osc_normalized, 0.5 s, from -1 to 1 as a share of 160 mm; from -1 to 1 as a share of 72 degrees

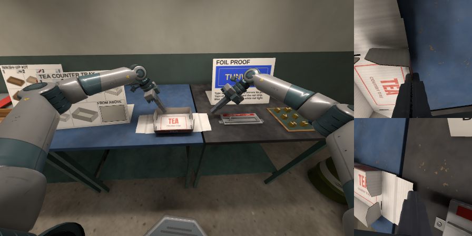R 710 -157 52, -8 59 -81, 11 -80 -59, 0. L 692 140 50, 6 -42 -91, 99 14 0, 1. Base. Head 6 43. Camera 139 8 512, 72 7 -69, 10 -100 0

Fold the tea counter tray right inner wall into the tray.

[-0.002, 0.037, -0.133, 0.024, 0.004, 0.001, 0.99, -0.001, 0.000, 0.232, 0.000, 0.000, 0.000, 1.00, 0.000, 0.000, 0.000, 0.000, 0.000]
